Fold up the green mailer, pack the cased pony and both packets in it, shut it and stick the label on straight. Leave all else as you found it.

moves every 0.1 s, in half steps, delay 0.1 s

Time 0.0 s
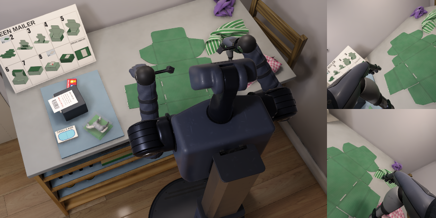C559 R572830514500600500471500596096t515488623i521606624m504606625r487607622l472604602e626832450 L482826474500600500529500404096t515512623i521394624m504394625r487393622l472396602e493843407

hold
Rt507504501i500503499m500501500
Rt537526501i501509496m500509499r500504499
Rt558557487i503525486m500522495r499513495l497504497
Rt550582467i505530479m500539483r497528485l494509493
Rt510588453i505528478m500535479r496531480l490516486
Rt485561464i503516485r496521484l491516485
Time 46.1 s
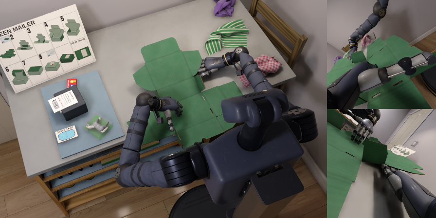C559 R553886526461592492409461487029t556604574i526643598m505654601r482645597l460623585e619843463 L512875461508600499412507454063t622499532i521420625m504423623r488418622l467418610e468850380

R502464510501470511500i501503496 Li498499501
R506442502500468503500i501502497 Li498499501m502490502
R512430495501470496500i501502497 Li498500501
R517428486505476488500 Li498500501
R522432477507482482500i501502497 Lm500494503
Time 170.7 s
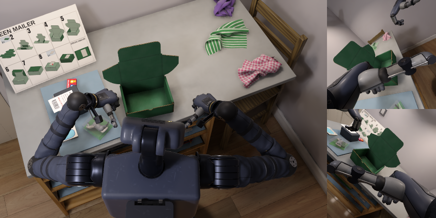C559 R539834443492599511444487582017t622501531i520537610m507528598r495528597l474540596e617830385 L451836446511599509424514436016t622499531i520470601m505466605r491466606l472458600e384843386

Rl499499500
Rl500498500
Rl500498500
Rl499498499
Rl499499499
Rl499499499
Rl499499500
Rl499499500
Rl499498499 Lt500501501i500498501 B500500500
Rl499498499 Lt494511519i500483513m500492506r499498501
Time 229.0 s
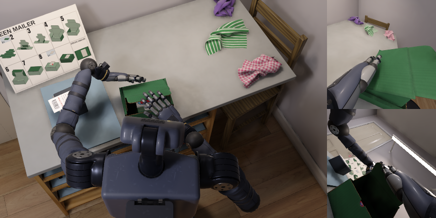C559 R494842452452547574445418516029t556604574i527643597m504653602r482645598l460622585e586861360 L465852476547563438433480429029t555396574i527357596m504347602r482355597l460377585e403836416

R503526497
R501532498
R499534502
R498534506i499498502
R499534504
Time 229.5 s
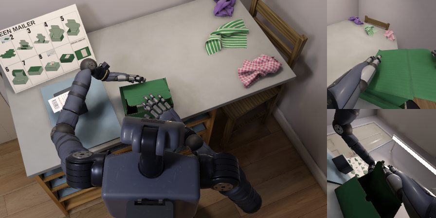C559 R494847451452546574446418516031t556604574i527645595m504653602r482645598l460622585e588860359 L465852476547563438433480429029t555396574i527357596m504346602r482355597l460377585e403836416

R499534504i498497504
R499532504i499498503
R499520504l500499501
Ri499496505 Lm502504505
Ri498495506
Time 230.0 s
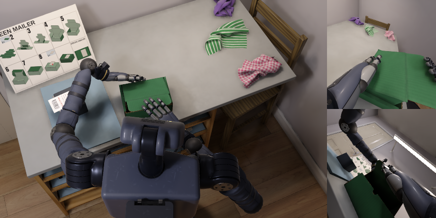C559 R494855451451546575446417515031t556604574i527646593m504653602r483645597l460622585e589860359 L465852476547563438433480428031t555396574i527357596m503343598r482355597l460377585e402835416

Ri498495507 Lm502505506
R500506503i498495507
R502516491494502498500l500501500 Lm501506507
R503530477493504496500i498493508 Lm501507507
R506536471493504496500i498492508 Lm501507508
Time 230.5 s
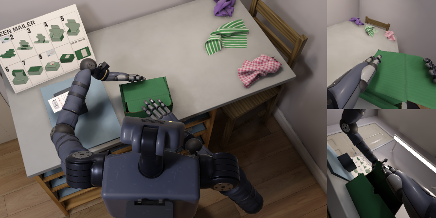C559 R494857450451546574446418516030t556604574i527645596m504653602r482645597l460622585e589860358 L465851476547563439433480428031t555396574i527357596m505344599r482355597l460377585e402836416

R505538468491504498500i498493507 Lm500507508
R506542474490504497500i499497503
R505546481491502498500i500499500 Lm498506506
R504550485493500496500i501500499
R503550487494500498500i501501498 Lm497504504
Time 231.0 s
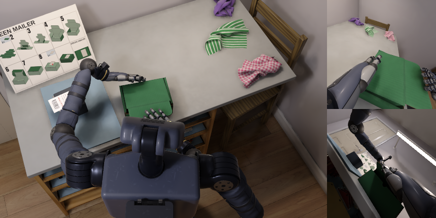C559 R496868443454552572444420523027t556604574i525638603m504653602r483645597l460623585e588859348 L465851476547563439433481428029t555396574i527357596m507348603r482355597l460377585e402836416

R499546492496500499500i502504496
R497542497i502504496 Lm496503503
R497538503i502503497 Lm496502503
R498538506 Lm496502502
R497538510 Lm496502502
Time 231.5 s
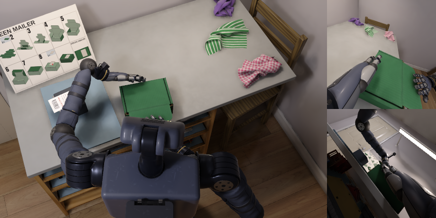C559 R496879441455555570444421525030t556604574i525645595m504653602r483645597l460623585e588859348 L465851476547563439433481429028t555396574i527357596m506349604r482355597l460377585e402836416

R497534513i503498502l500500499 Lm495502502
R498524509i504498503l500499500 Lm495501501
Rr500499501
Ri503497503m501498503l501499501 Lm496501501
Ri502497504m501497504 Lm496501501
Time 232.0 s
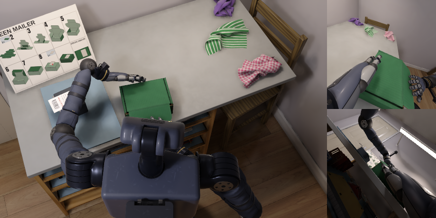C559 R495885443454554571444421525032t556604574i527646594m504655600r482647595l460624583e587860351 L465851476547563439433481429029t555396574i527357596m505348603r482355597l460377585e402836416

R500506503i501496504r501497503l501499502
R498510509495500496500i501496505m501496504r501497504
R497514513491498495500i501496505r501497504l500498503 Lm497501501
R497506516488498495500m501497503r500497504l500498503
R497496516488500495500i500498502m501497504
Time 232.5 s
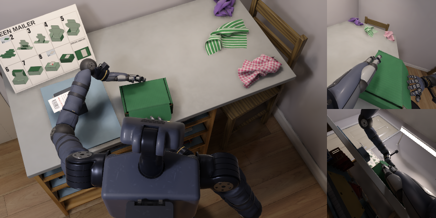C559 R495886444454555570444421525030t556604574i528644597m504655600r482646596l460624584e587860353 L465851476547563439433481429029t555396574i527357596m504347602r482355597l460377585e402836416

R497488516488500495500i499501498m501497504r500496504
R499482514488500495500i498502497m500497504r499496504 Lm499504504
R500478513488502495500 Lm500505506
R500478510490502497500m499498502 Lr501501501
Rm498499501l500500499
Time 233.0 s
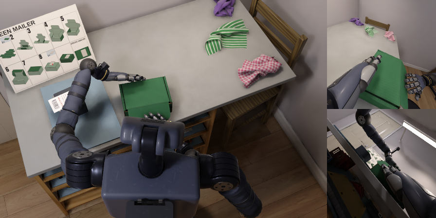C559 R495883447456562565442425532029t556604574i527643597m506653603r484644598l460622586e587860354 L465851476547563439433481428031t555396574i527357596m502344598r482354597l460377585e402836416

R501496506494500498500m498499501r497498502l500501499 Lm501507508
Rm498499501 Lr501501502
Rm498499501 Lm501508509
Rl500500499 Lm501508509
R501492498502502501500m497499501l500499500 L500504500m501509509r501502502
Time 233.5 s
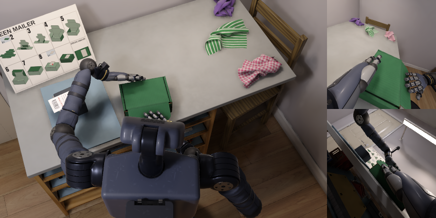C559 R494881447456564563441426533029t556604574i527643597m505653603r483644598l460623585e587860355 L465851476548564439433481428030t555396574i527357596m503344599r482355597l460377585e402836416

R500478490507504501500m498499500 L500504503m500509509r501503503
R500466487513504503500m498499500 L500504503m499508509r500501500
R499458489519502505500m500501499r500501499l500501500 L497502503r500499498
R500454497523500506500m501502499r501502498 L497504503r499498498
R499454504528500507500 Lm496504504
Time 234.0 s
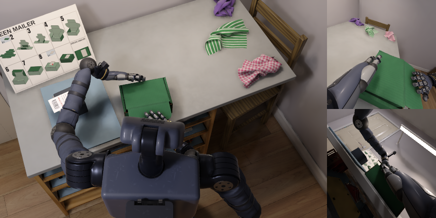C559 R495876445456558569443423528029t556604574i526643597m503652603r481642600l460622585e586860350 L465851477547563439433481428028t555396574i527357596m507349605r483357599l460377585e403835416

R497454510531500507500r501501499l500500499
R494454513532500508500e501500521 Lm495503503
R493456518532500508500e500502528 Lm494503502
R493462521531500507500 Lm494502502
R495468519526500506500l499502498 Lm494501501
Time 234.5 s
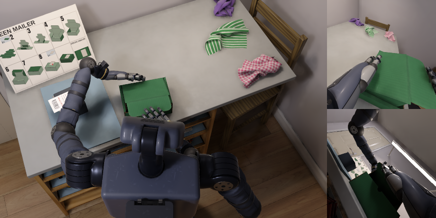C559 R494862447453534581449414506030t556604574i527643597m504654602r482644598l461622587e587860354 L465851478547563439433481429028t555396574i527357596m507350606r482355598l460377585e403835417

R498474519522500505500 Lm494501501
R498484512515500504500 Lm495501500
Rl500501498 Lm498500500
R500498500
Rl500499500 Lm503498498
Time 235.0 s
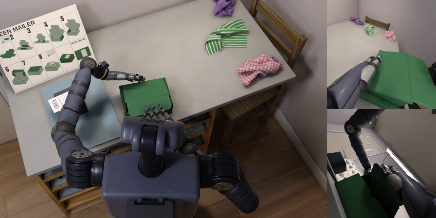C559 R493855452452515586452413489030t556604574i527643597m504654602r482644598l460623585e585861359 L465852478547563438433480429028t555396574i527357596m500350605r482355598l460377585e403835417

Rl500499501 Lm504498498
Lm504498498
R501504498
R503516497
R503526500500498500500
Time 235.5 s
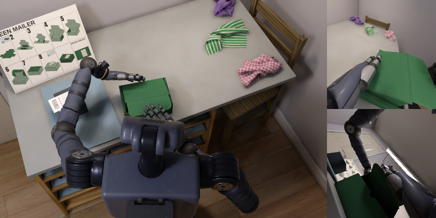C559 R493855452452515586452413489030t556604574i527643597m504654602r482644598l460623585e585861359 L465852478547563438433480429029t555396574i527357596m504347602r482355598l460377585e403835417

R501524508 L503500497
R498516519 L502502494
R494510523 L501502493
R491510526 L501502493
R490512531
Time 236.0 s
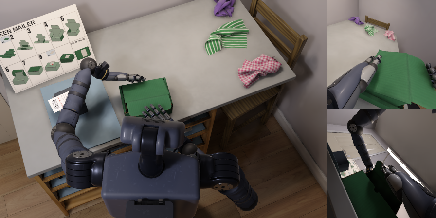C559 R493860454451515586453413488030t556604574i527644595m504654602r482644598l460623585e585862362 L465852477547563438433480429030t555396574i527357596m504346601r482355598l460377585e403835416

R493514533m500499501 L501502496
R495518532m500499501 Lm502505506r500500499
R496518527i499497503m500499500 Lm503506507r501500500
R498512519i499497504 Lm503507508r501501501
Lm504506508
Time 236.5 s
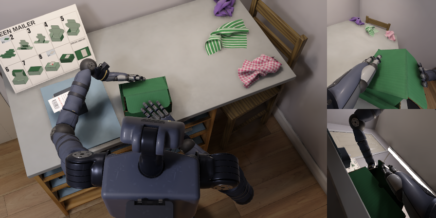C559 R491863461451514586453413487031t556604574i527645594m505653602r482644598l460623585e581863369 L465852476547563439434480428032t555396574i527357596m502342596r482354596l460377585e402836416

Lm504509510
Ri499496505 Lm504509511
R498500506496502499500i498495506 Lm504509510
R495502512487504497500i498495506
R494504513478504495500i498495506 Lm503509510
